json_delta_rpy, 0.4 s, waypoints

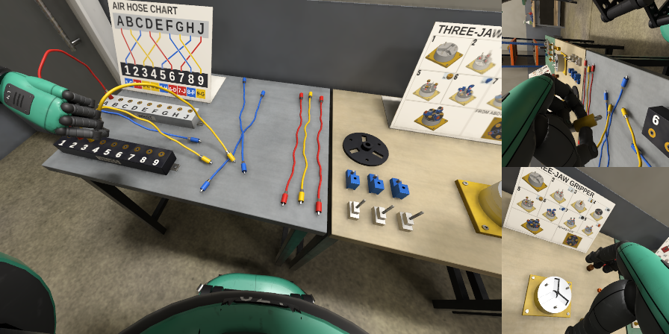R 296 -501 423, 1 0 -100, 86 -51 1, 96, tips 15 -12 123, 21 106 124, 4 106 125, -13 107 122, -28 104 102. L 397 335 197, 53 -37 -76, 57 82 -1, 1, tips 17 -35 105, 18 -57 108, 7 -45 63, -10 -43 56, -22 -42 51. Base. Head 5 48. Camera 127 7 473, 57 6 -82, 8 -100 -1

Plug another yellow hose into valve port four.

{"right": {"position": {"x": 0.0, "y": -0.3, "z": -0.2}}, "left": {"position": {"x": 21.0, "y": 43.0, "z": -19.2}, "rotation": {"roll": -3.6, "pitch": -5.2, "yaw": 17.2}, "grip": 0.00, "thumb": {"thumb_x": 3.1, "thumb_y": -21.4, "thumb_z": -13.5}, "index": {"index_x": 5.3, "index_y": 21.1, "index_z": -15.8}, "middle": {"middle_x": 0.0, "middle_y": 0.1, "middle_z": -0.3}, "ring": {"ring_x": -0.2, "ring_y": -0.3, "ring_z": -0.1}, "little": {"little_x": 0.5, "little_y": 0.3, "little_z": 0.5}}, "base": {"forward": 0.0, "left": -0.2, "turn_left": 0.0}, "head": {"pan": 0.0, "tilt": -0.1}}
